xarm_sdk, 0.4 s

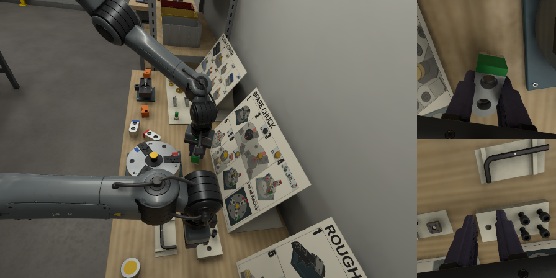R 469 -238 112, 0 0 -100, -5 100 0, 27. L 522 86 52, 3 7 -100, -95 32 0, 31. Base. Camera 404 -433 663, 20 68 -70, 98 -13 15
right.set_servo_cartesian([469.0, -238.0, 111.9, 179.9, -0.1, -177.3])
right.set_gripper_position(240)
left.set_servo_cartesian([522.1, 86.2, 52.2, -179.9, 4.4, -108.8])
left.set_gripper_position(280)
base.move(0.0, 0.0, 0.0)

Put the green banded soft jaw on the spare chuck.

right.set_servo_cartesian([469.4, -238.1, 112.0, 180.0, -0.1, -177.3])
left.set_servo_cartesian([509.6, 77.5, 127.6, -180.1, 4.4, -110.9])
left.set_gripper_position(0)
base.move(0.0, 0.2, 0.0)
